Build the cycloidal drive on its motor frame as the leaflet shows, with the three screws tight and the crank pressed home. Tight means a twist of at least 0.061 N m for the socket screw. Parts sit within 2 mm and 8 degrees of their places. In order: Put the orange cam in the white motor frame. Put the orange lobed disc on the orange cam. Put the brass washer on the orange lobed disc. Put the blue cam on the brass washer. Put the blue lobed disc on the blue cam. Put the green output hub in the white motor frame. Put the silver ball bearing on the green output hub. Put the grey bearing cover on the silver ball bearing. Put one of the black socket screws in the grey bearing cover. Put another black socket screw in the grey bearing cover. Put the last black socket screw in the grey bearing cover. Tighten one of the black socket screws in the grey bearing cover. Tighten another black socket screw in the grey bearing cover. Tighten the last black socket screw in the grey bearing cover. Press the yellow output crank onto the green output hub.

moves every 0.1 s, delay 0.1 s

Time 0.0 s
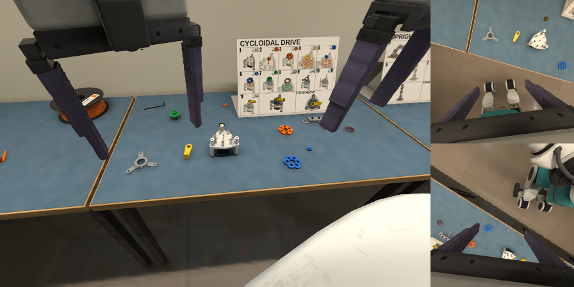C543 R559542314500600501415500448128e621502282 L479544302500600501586500550129e423503258 E470543

hold
R500498500 L500498500
R500493500e500493500 L500493500e500493500
R500486500e500485500 L500486500e500485500
R500479500e500480500 L500479500e500480500
R500475500e499476499 L500475500e502477500
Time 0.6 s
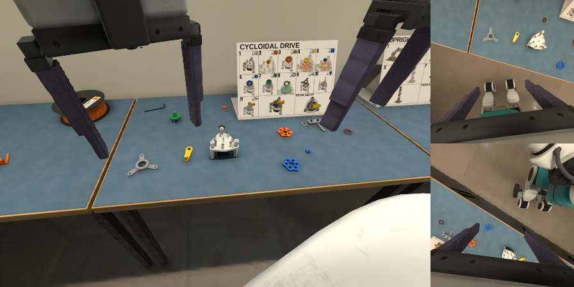C543 R559542314500600501415500448128e621503282 L479544302500600501586500550129e423504258 E470543

R500475500e499476499 L500475500e501477500
R500477500e500478500 L500477500e501478500
R500479500e500479500 L500479500e500479500
R500480500e500480500 L500480500e500479500
R500481500e500480500 L500481500e500480500
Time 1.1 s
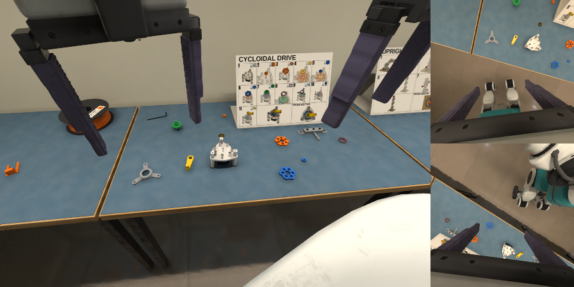C543 R560540314500600501415500448128e621502282 L479542302500600501586500550129e423504258 E470543

R500480500e500480500 L500480500e500480500
R500480500e500480500 L500480500e500480500
R500481500e500481500 L500481500e500480500
R500481500e500481500 L500482500e500481500
R500483500e501482501 L500483500e499482500
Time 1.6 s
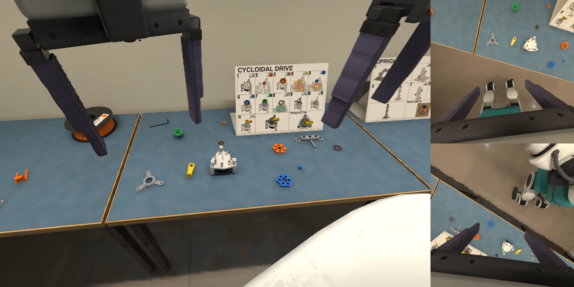C543 R560540314500600501415500448128e621502282 L479543302500600501586500550129e423503258 E470543

R500488500e502485502 L500487500e497484501
R500494500e502493502 L500494500
hold
R500500500
hold
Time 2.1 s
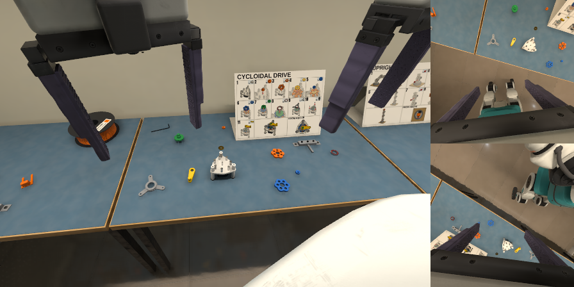C543 R559542314500600501415500448128e621503282 L479545302500600501586500550129e423503258 E470543

hold
E501500
E516504
E543510
E570515
E580517
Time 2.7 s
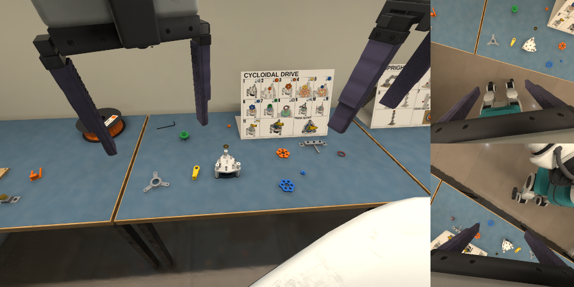C543 R562542312500600501413500451128e623503278 L481544303500600501588500548129e424503261 E472544

E567515
hold
hold
hold
hold
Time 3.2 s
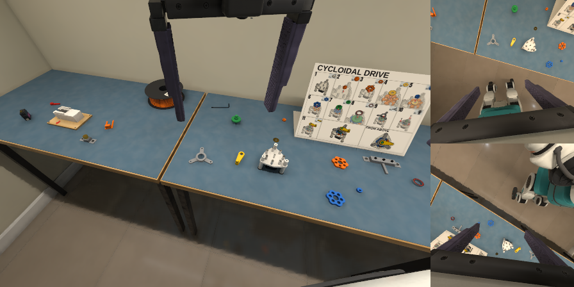C548 R586541288500600501402500482128e632501236 L506543306500600501599500516129e439502286 E491548

hold
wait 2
B501500498
B502500493
B505500484
B508500475
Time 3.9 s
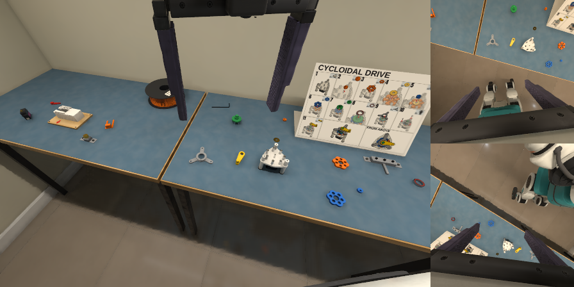C548 R586540288500600501401500483128e632501236 L507543306500600501599500515129e439502286 E491548

R501500500 B511500466
B514499458
L501500500 B516499450
B518499443
B520499437
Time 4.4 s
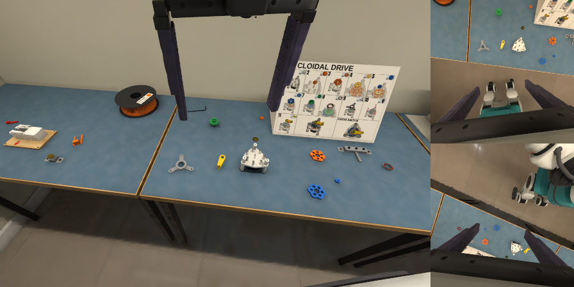C548 R586540288500600501401500483128e632501237 L507543306500600501599500515129e438502284 E491548

B522499432
R501500500 B523499427
B525498423
L501500500 B526498421
B526498419
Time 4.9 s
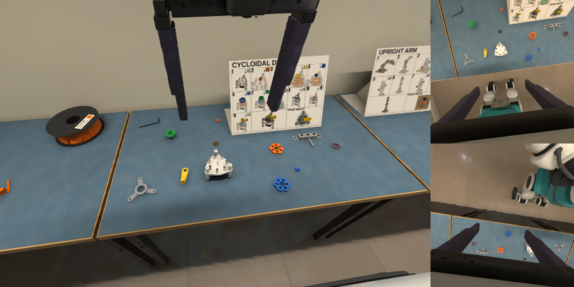C548 R587540287500600501401500483128e632502236 L507543306500600501599500515129e439502287 E491548

B526498419
R500500499 B525498419
B525498421
B525498423
B524498427
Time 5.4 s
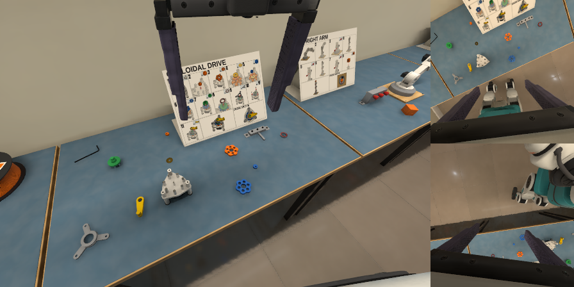C548 R587540287500600501401500483128e632502238 L507543306500600501599500515129e437502283 E491548

B522499431
B520499437
B518499443
B516499450
B514499457
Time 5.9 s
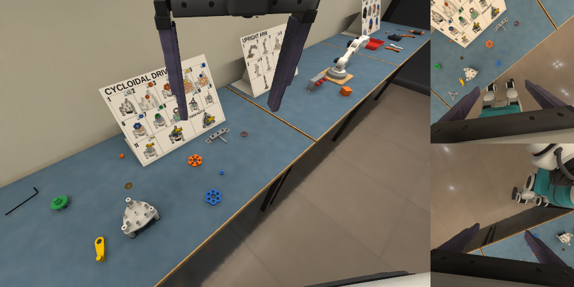C548 R587540287500600501401500483128e632502235 L507543306500600501599500515129e439502287 E491548

R499500500 B511500465
L499500499 B508500474
B505500483
L499500500 B503500491
R500500501
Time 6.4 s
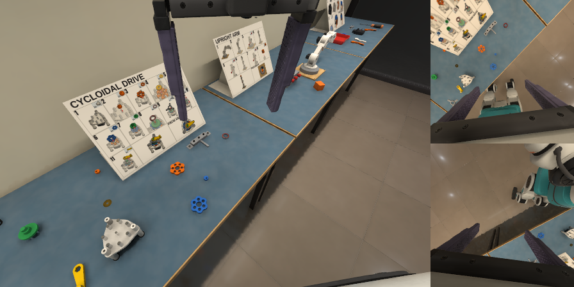C548 R586540287500600501401500483128e632501236 L507543306500600501599500515129e439502286 E491548

hold
hold
hold
hold
L494504501500497500460e492497498
L485508501500494500460e481493495
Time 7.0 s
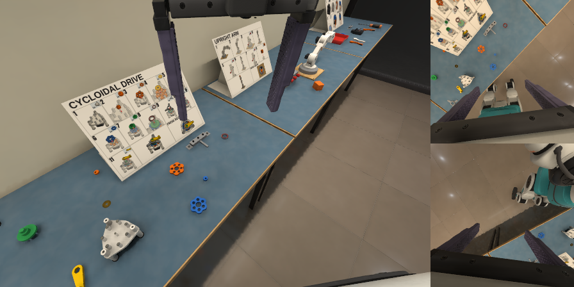C548 R586540288500600501401500483128e632501236 L507543306500600501599500515129e439502287 E491548

L470515502500489499460e465491491
L457522503499484499460e453499490
L448526504499481499460e447510490
L444529504499479499460e446516488
L444530505498478499474e448518485
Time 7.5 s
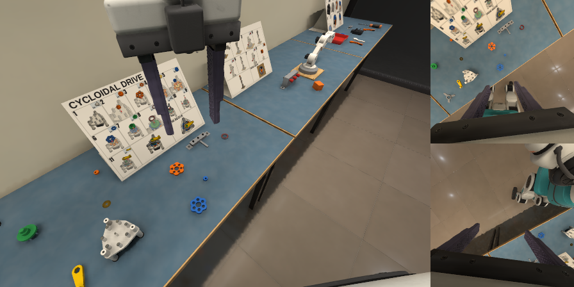C548 R586540288500600501401500483128e632501236 L489552308501600501593498538057e419501282 E491548

L445530505498478499500
L446529505499478499500
L445528504499478499500
L445528504499479500500
L445529504499479500500
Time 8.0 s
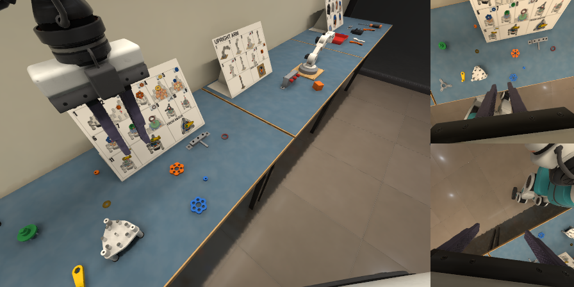C548 R586541288500600501401500483128e632501236 L459569310504600500569497572031e392512271 E491548

L445529504499478499500e470516470
L445529504499478499500
L446528504499478500500
L445529505499479500500
L444529506499478500500
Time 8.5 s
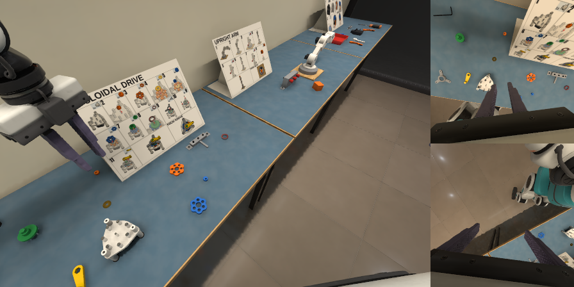C548 R586541288500600501401500483128e632502236 L432583312506600500538498593031e377523255 E491548

L444531506499478500500
L448532510500478499500
L452534516500478499500
L459539524500479500500
L467543531500481500500
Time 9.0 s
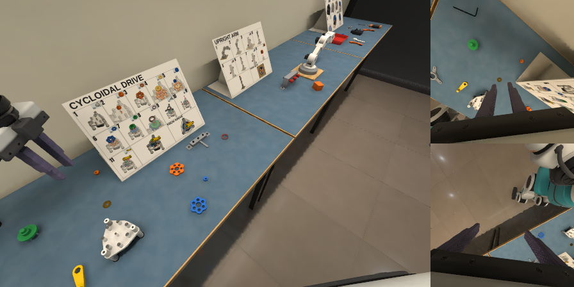C548 R586541288500600501401500483128e632502236 L400602318509600501493500600031e371531245 E491548

L476546534501482500500
L483546533501484500500
L490541523501490500500
L496535513
L499525507
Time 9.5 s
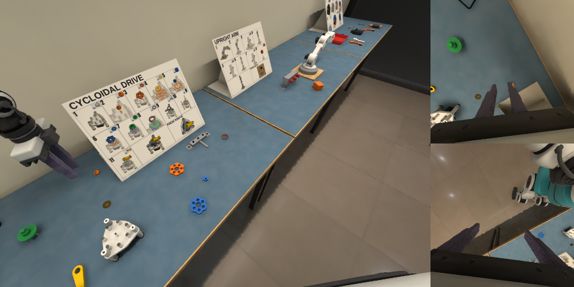C548 R586541288500600501401500483128e632501236 L387626333509600502463501593031e377541258 E491548

L500515503
L501507502
hold
hold
hold
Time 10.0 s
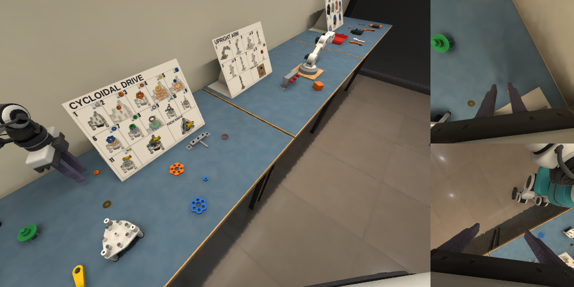C548 R586541288500600501401500483128e632501236 L387634335509600503463500593031e379545260 E491548

hold
L503501503
L506503508
L509506513
L511509517
L510512515
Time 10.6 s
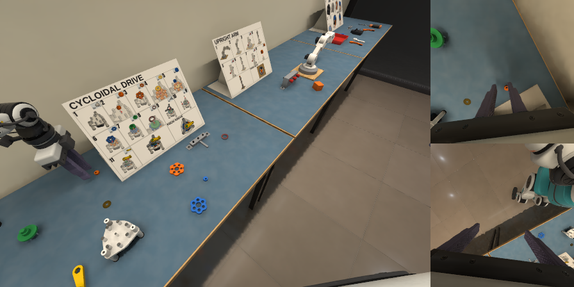C548 R586541288500600501401500483128e632501236 L389636339509600503463500593031e382546263 E491548

L508514511
L504512506
L501509502
L500505499
L500502499501500500500
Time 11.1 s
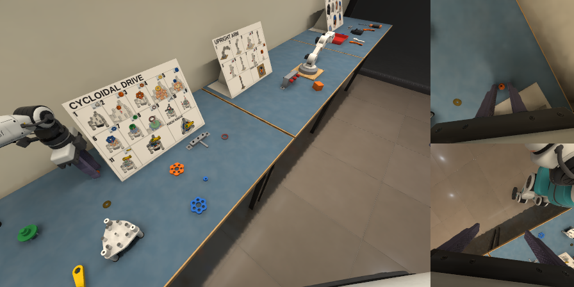C548 R586541288500600501401500483128e632501236 L392642343509600503463500593031e388550269 E491548

hold
hold
hold
L500500501500500500493
hold
hold
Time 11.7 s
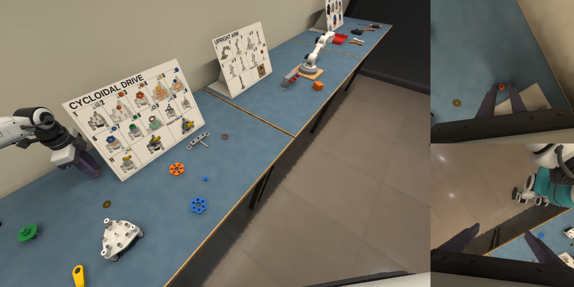C548 R586541288500600501401500483128e632501236 L392642343509600504463499593031e387550269 E491548

hold
L500500500500500500493
hold
L500499500500500500493
hold
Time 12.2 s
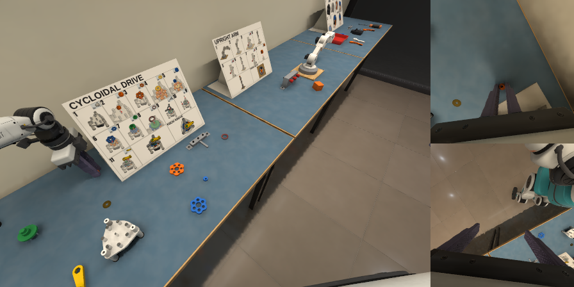C548 R586541288500600501401500483128e632501236 L392642343509600504463499593017e387550269 E491548

L500500500500500500493
hold
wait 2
L497497496
L493495492
L487495487
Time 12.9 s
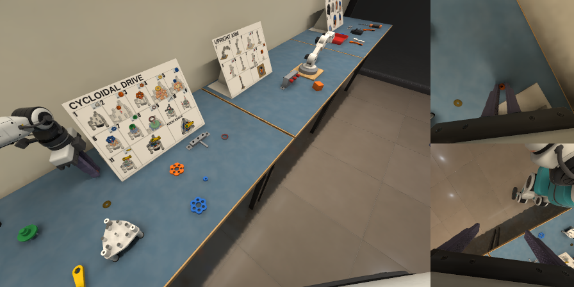C548 R586541288500600501401500483128e632501236 L391641341509600504463499593017e387550268 E491548

L484497483
L483500481
L484503482
L488505487
L493504493
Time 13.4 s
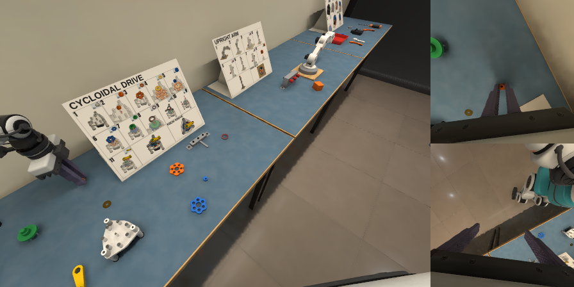C548 R586541288500600501401500483128e632501236 L384641333509600504463499593017e380548260 E491548

L497502497
L499501499
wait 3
L500500500500500500515
hold
hold
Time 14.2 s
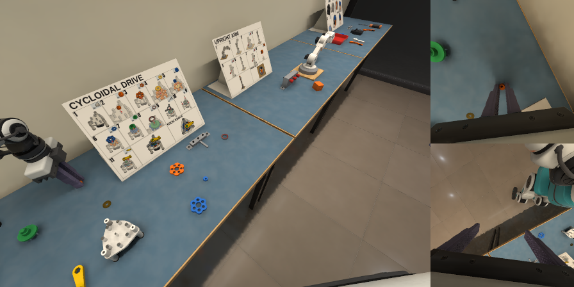C548 R586541288500600501401500483128e632501236 L382642331509600504463499593017e379548258 E491548

hold
L500499500500503501500
L500498500500508501500
L500496500500516501500
L500494499499527502500e503494506
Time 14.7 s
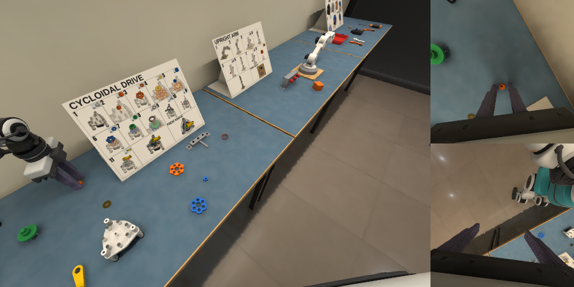C548 R586541288500600501401500483128e632501236 L382642331508600504469499595032e379548258 E491548

L500492499500536503500
L499491499500541504500
L499492499501543504500
L500492500501543503500
L499492500501538503500
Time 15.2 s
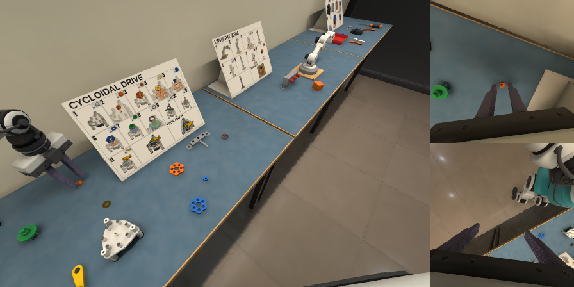C548 R586541288500600501401500483128e632501236 L382638331504600500526499597032e379545260 E491548

L499493501501531502500
L500496500501523502500
L500498500500515501500
L500499500500508501500
L501500500500503500500
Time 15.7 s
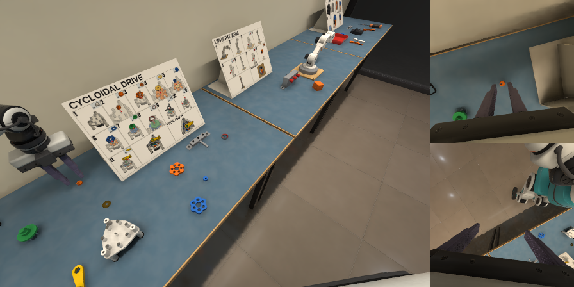C548 R586541288500600501401500483128e632501236 L382635330500600501575500566032e379544259 E491548

hold
L500500500500500500500
hold
hold
L500504500500502500500
L500509499500503500500
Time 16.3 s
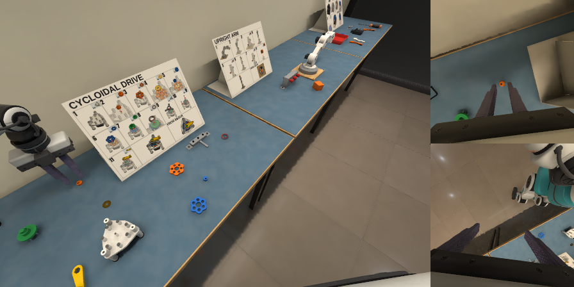C548 R586541288500600501401500483128e632501236 L382634330499600501579500561032e379544259 E491548

L500514499500504500500
L500517500500504500500
L500514501
L500509500
hold
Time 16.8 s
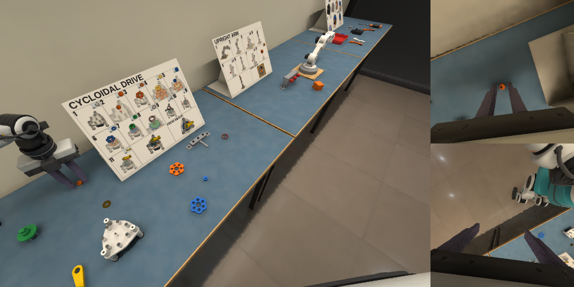C548 R586541288500600501401500483128e632501236 L382642330500600501582500557032e380547261 E491548

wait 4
L500500500500500500496
hold
hold
hold
L500500500500500500496
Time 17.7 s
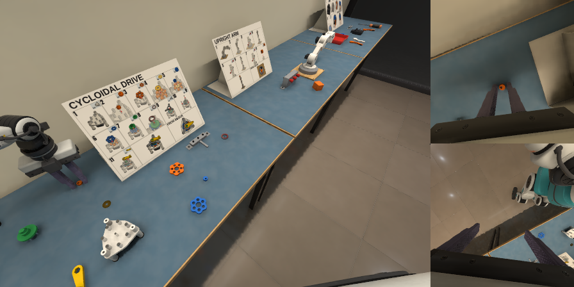C548 R586541288500600501401500483128e632501236 L382642330499600501582500557028e380547261 E491548

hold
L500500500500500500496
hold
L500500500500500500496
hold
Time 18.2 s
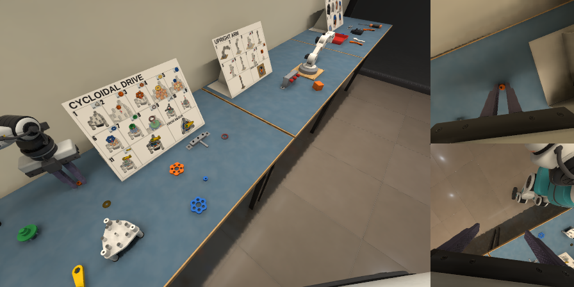C548 R586541288500600501401500483128e632501236 L382642330499600501582500557020e380547261 E491548

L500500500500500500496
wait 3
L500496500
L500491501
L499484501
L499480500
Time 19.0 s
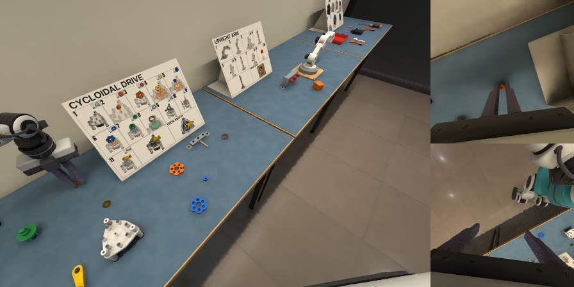C548 R586541288500600501401500483128e632501236 L381639330499600501582500557017e380546260 E491548

L500484500
L501490500
L500496500
hold
L500500500
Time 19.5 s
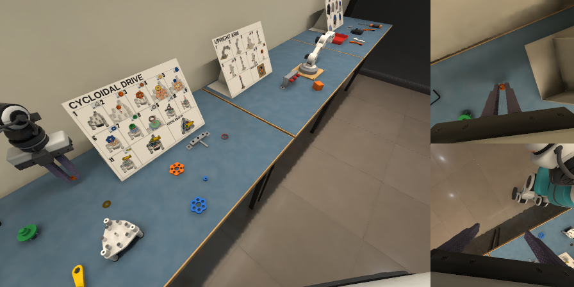C548 R586541288500600501401500483128e632501236 L381633330499600501582500557017e378543259 E491548

hold
hold
hold
L502494499
L507489498500501500500
L522487496500503500500e497490497
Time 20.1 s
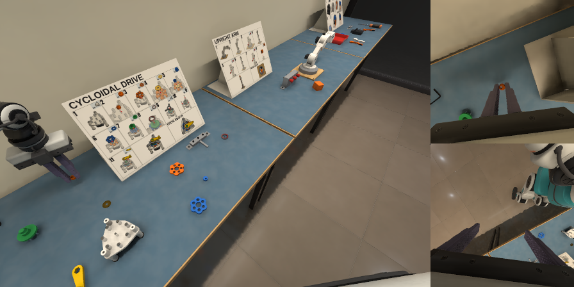C548 R586541288500600501401500483128e632501236 L382632330499600501582500557017e378543259 E491548

L538488494500504500500e498490498
L550489492500505500500e501492503
L557490491499506499500
L559492489499507499500
L559494489500506499500
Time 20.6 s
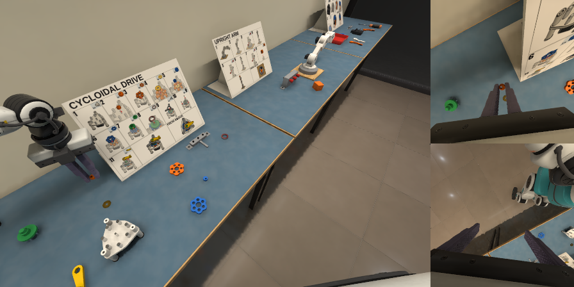C548 R586541288500600501401500483128e632501236 L403626327499600501587500550017e378539259 E491548

L558494488500506499500
L558494488499506500500
L559493489499506500500
L559493490500506499500e521496524
L559492490500506499500
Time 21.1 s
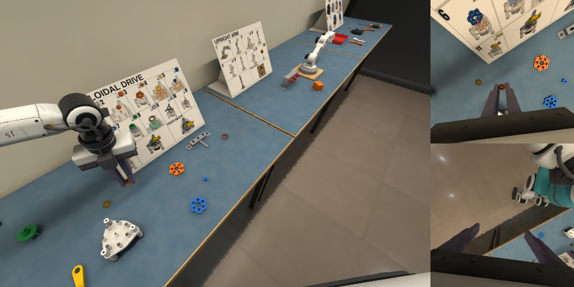C548 R586541288500600501401500483128e632501236 L438622320499600501592500539017e385538268 E491548

L559491489500506499500
L559491490500506500500
L558493490500506500500
L556494490499506499500
L552494491499506499500
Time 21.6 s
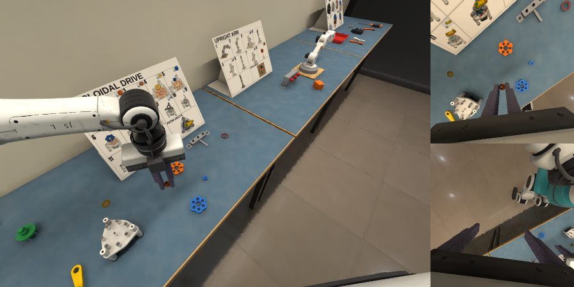C548 R586539288500600501401500483128e631500235 L470616315499600501596500528017e401535282 E491548

L544496492500505499500
L534497494500504499500
L523498496
L514499497500501500500
L506500498501501500500
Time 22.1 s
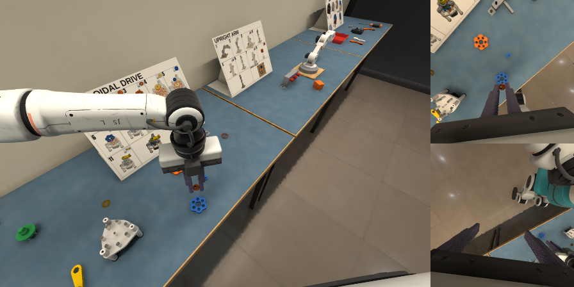C548 R586540288500600501401500483128e632500235 L489615311500600501598500521017e417536290 E491548

hold
hold
hold
hold
B500500503
B500500513
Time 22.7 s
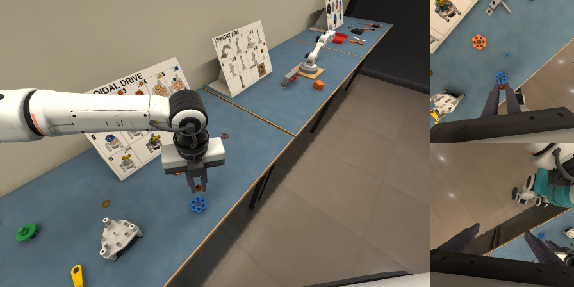C548 R586540288500600501401500483128e632500235 L490615311500600501598500520017e418536290 E491548

B500500526
R499500501 B500500539
L499500500 B500500551
B500500561
R499500500 L499500500 B500500568
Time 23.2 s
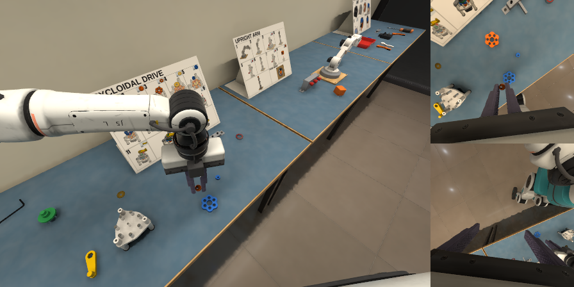C548 R586540288500600501401500483128e631500236 L490615311500600501598500521017e418536290 E491548

B500500572
B500500574
R500500500 B500500574
B500500571
B500500565
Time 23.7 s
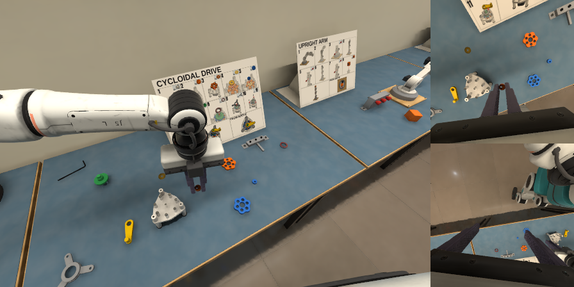C548 R586540288500600501401500483128e631500236 L490615311500600501598500520017e418536290 E491548

B500500556
B500500546
B500500534
L501500500 B500500521
R501500499 B500500508
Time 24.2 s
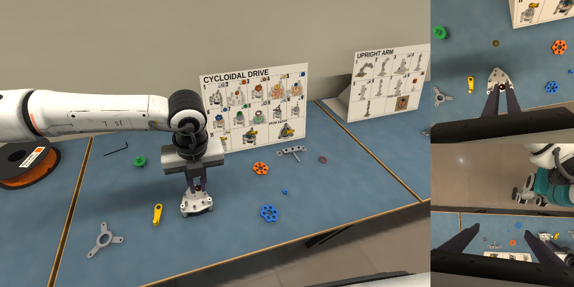C548 R586539288500600501401500483128e631500236 L490615311500600501598499520017e418536290 E491548

hold
hold
hold
R500500500 L500500500
hold
hold
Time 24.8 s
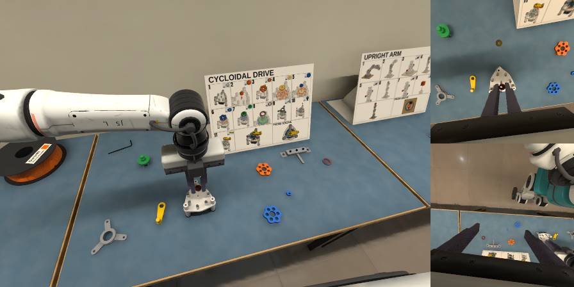C548 R586539288500600501401500483128e632500235 L490615311500600501598500521017e418536290 E491548

L498503499
L497506498
L497511498500499500500
L497513499
L498511500
L500508500
